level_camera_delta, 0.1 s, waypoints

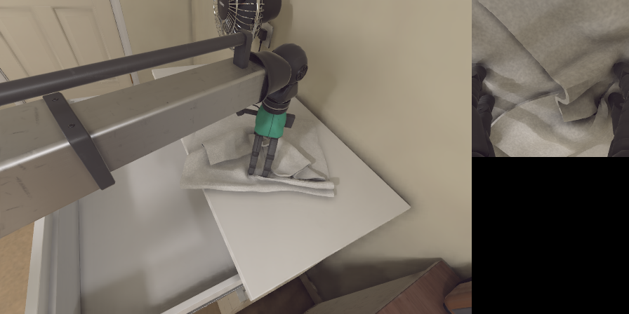R 120 421 398, 0 100 1, 16 -1 99, 126, tips 18 -75 147, 18 74 147, -18 75 147, -18 -74 147. Camera 602, 9 75 66, 99 -12 0

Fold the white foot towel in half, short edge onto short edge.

R502501484499526500500t500501500i500498501m500494502r500501500
